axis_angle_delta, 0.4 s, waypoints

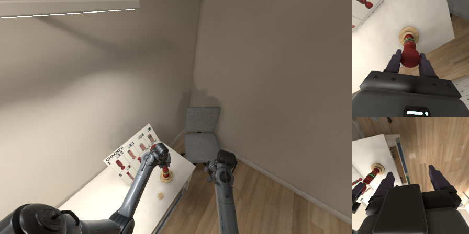R 541 22 319, 0 0 -100, 0 -100 0, 94. L 436 317 216, 3 -2 -100, 72 -69 4, 47. Base. Camera 224 50 1028, 55 44 -71, 62 -78 0

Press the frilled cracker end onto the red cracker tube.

right position: 0.0 -0.1 0.0
left position: -0.3 -0.1 -0.9; rotation: -0.12 -0.98 -0.17 0.3; gripper: 3.7
base: 0.0 0.0 0.0
